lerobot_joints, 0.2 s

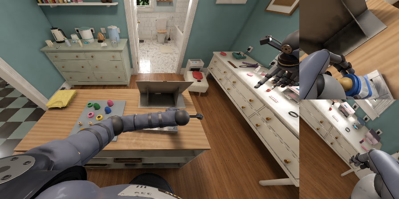R joints 103 56 -92 83 59 -100 85, 604 -454 404, 0 0 -100, 43 -90 0, 96, tips 15 -12 123, 21 106 124, 4 106 125, -13 107 122, -28 104 102. L joints 47 3 -74 92 8 -99 84, 502 -66 124, 2 0 -100, -97 -23 -1, 42, tips 15 -16 124, 24 -71 125, 6 -75 125, -10 -40 66, -22 -39 59. Torso joints 844. Base. Camera 128 14 705, 66 14 -74, 20 -98 0
{"right_j1.pos": 103.5, "right_j2.pos": 55.7, "right_j3.pos": -91.6, "right_j4.pos": 82.7, "right_j5.pos": 58.6, "right_j6.pos": -99.9, "right_j7.pos": 85.2, "right_grip.pos": 100, "right_thumb_x.pos": 15.0, "right_thumb_y.pos": -12.0, "right_thumb_z.pos": 123.1, "right_index_x.pos": 21.1, "right_index_y.pos": 105.7, "right_index_z.pos": 124.2, "right_middle_x.pos": 4.0, "right_middle_y.pos": 106.2, "right_middle_z.pos": 125.3, "right_ring_x.pos": -12.5, "right_ring_y.pos": 106.7, "right_ring_z.pos": 121.6, "right_little_x.pos": -28.2, "right_little_y.pos": 104.4, "right_little_z.pos": 102.2, "left_j1.pos": 46.9, "left_j2.pos": 3.2, "left_j3.pos": -73.8, "left_j4.pos": 91.7, "left_j5.pos": 8.1, "left_j6.pos": -98.8, "left_j7.pos": 84.4, "left_grip.pos": 44, "left_thumb_x.pos": 15.1, "left_thumb_y.pos": -16.0, "left_thumb_z.pos": 124.3, "left_index_x.pos": 23.8, "left_index_y.pos": -71.5, "left_index_z.pos": 125.3, "left_middle_x.pos": 6.2, "left_middle_y.pos": -74.7, "left_middle_z.pos": 125.2, "left_ring_x.pos": -9.8, "left_ring_y.pos": -40.2, "left_ring_z.pos": 65.9, "left_little_x.pos": -21.5, "left_little_y.pos": -38.9, "left_little_z.pos": 59.5, "t1.pos": 844.5, "forward.pos": 0.0, "left.pos": 0.0, "turn_left.pos": 0.0}

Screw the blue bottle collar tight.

{"right_j1.pos": 103.5, "right_j2.pos": 55.7, "right_j3.pos": -91.6, "right_j4.pos": 82.7, "right_j5.pos": 58.6, "right_j6.pos": -99.9, "right_j7.pos": 85.2, "right_grip.pos": 100, "right_thumb_x.pos": 14.9, "right_thumb_y.pos": -11.9, "right_thumb_z.pos": 123.1, "right_index_x.pos": 21.1, "right_index_y.pos": 105.6, "right_index_z.pos": 124.3, "right_middle_x.pos": 3.9, "right_middle_y.pos": 106.2, "right_middle_z.pos": 125.3, "right_ring_x.pos": -12.6, "right_ring_y.pos": 106.7, "right_ring_z.pos": 121.6, "right_little_x.pos": -28.2, "right_little_y.pos": 104.3, "right_little_z.pos": 102.2, "left_j1.pos": 49.8, "left_j2.pos": 11.5, "left_j3.pos": -76.3, "left_j4.pos": 97.5, "left_j5.pos": 16.8, "left_j6.pos": -82.0, "left_j7.pos": 66.4, "left_grip.pos": 26, "left_thumb_x.pos": 15.9, "left_thumb_y.pos": -35.0, "left_thumb_z.pos": 121.5, "left_index_x.pos": 22.8, "left_index_y.pos": -65.5, "left_index_z.pos": 124.4, "left_middle_x.pos": 6.1, "left_middle_y.pos": -66.5, "left_middle_z.pos": 123.2, "left_ring_x.pos": -9.9, "left_ring_y.pos": -40.2, "left_ring_z.pos": 63.4, "left_little_x.pos": -20.5, "left_little_y.pos": -38.9, "left_little_z.pos": 57.5, "t1.pos": 844.8, "forward.pos": 0.0, "left.pos": 0.1, "turn_left.pos": 0.0}
